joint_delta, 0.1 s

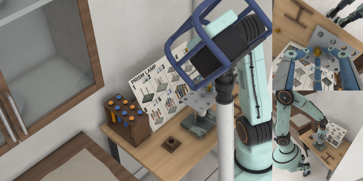R joints 21 9 123 5 41 -122, 347 -137 989, 0 1 -100, -12 99 1, 33, tips 0 -24 146, 21 13 146, -21 12 147. Torso joints 280. Base. Camera -539 819 2231, 61 -38 -70, -59 -80 -9

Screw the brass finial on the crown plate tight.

R500503500499499236501t500500499i500500500m500500500
